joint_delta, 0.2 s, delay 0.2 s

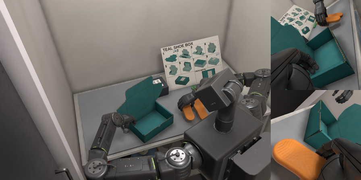R joints 69 73 -86 122 81 -39 -27, 444 -201 77, 21 -3 -98, 32 95 4, 51, tips 13 6 105, 18 70 105, 3 70 105, -10 71 102, -24 70 91. L joints 86 64 -91 110 109 -49 -35, 480 175 149, 3 -8 -100, -31 95 -9, 39, tips 12 -13 104, 17 -66 105, 3 -65 105, -10 -66 102, -23 -68 92. Torso joints 729. Base. Camera -301 579 1203, 64 -38 -67, -57 -81 -9

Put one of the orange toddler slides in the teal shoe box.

R555482545519542422533486t500514499i500492500m500496500r500500500l500497500 L500500500500500500500499t500500500i500500500r500500500l500501500 B500500500
